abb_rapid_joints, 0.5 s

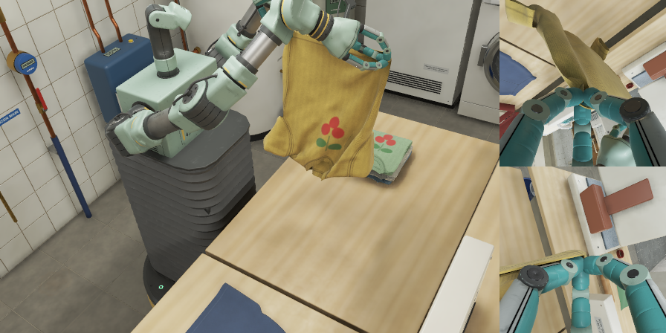R joints 120 4 -65 52 104 -89 115, 657 69 1322, 72 44 -54, 67 -67 33, 0, tips 0 -6 147, 6 4 145, -7 1 148. L joints 145 24 -77 87 -116 133 101, 397 89 1326, 54 -13 -83, 22 98 -1, 0, tips 0 9 148, 7 -4 148, -7 -4 148. Torso joints 254. Base. Camera 1013 -898 1900, -47 59 -65, 83 56 -9
T_ROB_R: MoveAbsJ [120.0,3.9,-64.9,52.2,104.0,-89.4,114.9], vmax, fine, tool0;
T_ROB_R: g_MoveTo 0.0;
T_ROB_R: Set_thumb [0.0,-5.8,147.1];
T_ROB_R: Set_index [6.1,4.0,145.2];
T_ROB_R: Set_middle [-7.0,1.4,147.5];
T_ROB_L: MoveAbsJ [144.9,23.7,-77.1,86.9,-116.2,133.5,100.5], vmax, fine, tool0;
T_ROB_L: g_MoveTo 0.5;
T_ROB_L: Set_thumb [0.0,8.6,147.8];
T_ROB_L: Set_index [6.6,-3.8,148.3];
T_ROB_L: Set_middle [-7.2,-4.5,147.8];
Set_torso [254.2];
Set_base [0.0,0.0,0.0];

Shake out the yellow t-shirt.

T_ROB_R: MoveAbsJ [116.3,11.1,-65.9,65.2,102.6,-88.9,120.1], vmax, fine, tool0;
T_ROB_R: g_MoveTo 34.7;
T_ROB_R: Set_thumb [0.0,20.6,128.8];
T_ROB_R: Set_index [-22.7,-13.0,120.6];
T_ROB_R: Set_middle [25.3,-14.7,118.6];
T_ROB_L: MoveAbsJ [141.5,22.0,-74.4,92.6,-116.7,131.3,108.8], vmax, fine, tool0;
T_ROB_L: g_MoveTo 39.2;
T_ROB_L: Set_thumb [0.0,-20.4,128.1];
T_ROB_L: Set_index [-27.7,15.8,116.8];
T_ROB_L: Set_middle [26.8,15.6,117.4];
Set_base [0.2,-0.6,0.0];
